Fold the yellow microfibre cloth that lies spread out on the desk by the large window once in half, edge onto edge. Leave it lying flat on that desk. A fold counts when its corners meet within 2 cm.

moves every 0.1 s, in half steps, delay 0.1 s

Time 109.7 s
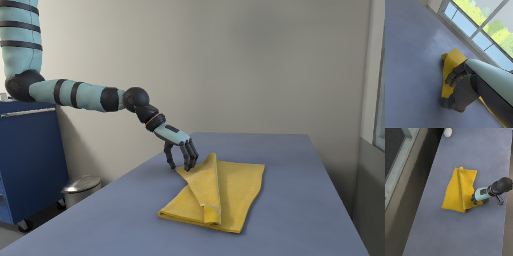C511 R486559406501600500598499482036t515521624i523572625m505572625r487573622l466573610e378492411

Ri500502500
Rt500502500i500499500m500499501r500498500l500499500
R500504500t500504500m500500501r500495500l501496500
R503504499t501509498i500496499m500499500r501494500l501494500
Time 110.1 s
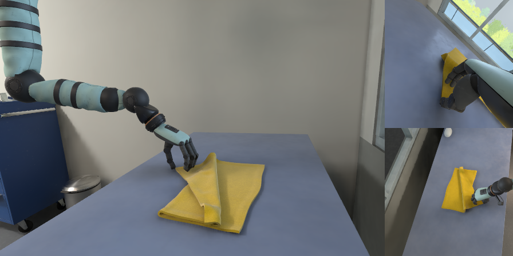C511 R487559406501600500598499482033t515523624i523571625m505571625r487570622l467572610e378492411

R504504497t501514497i499493499m500497499l501495500
R505502498t501512497i499493499r500497500l501497500
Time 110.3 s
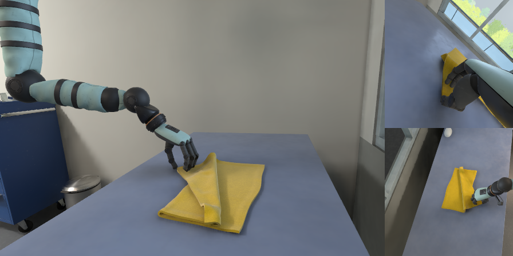C511 R487559406501600500598499482023t516530623i522568624m505569624r487567622l468568610e378492411

R504502500t500508498m500498500r500498500l500498500
R503502499t500505499i500496499m500497500r500497500l501497500
